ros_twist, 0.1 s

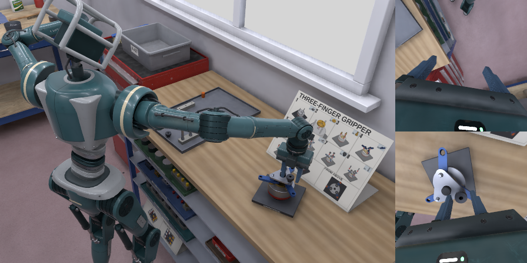R 203 -728 136, 0 0 -100, -7 -100 0, 42. L 331 249 287, 0 0 -100, -42 91 0, 110. Base. Camera -762 -862 1023, 71 37 -60, 45 -89 -1

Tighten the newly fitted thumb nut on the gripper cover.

right_twist: {linear: {x: 0.000, y: 0.000, z: 0.000}, angular: {x: 0.00, y: 0.00, z: 0.00}}
right_gripper: {position: 0.042}
left_twist: {linear: {x: 0.000, y: 0.000, z: 0.000}, angular: {x: 0.00, y: 0.00, z: 0.00}}
left_gripper: {position: 0.110}
cmd_vel: {linear: {x: 0.000, y: 0.000}, angular: {z: 0.00}}
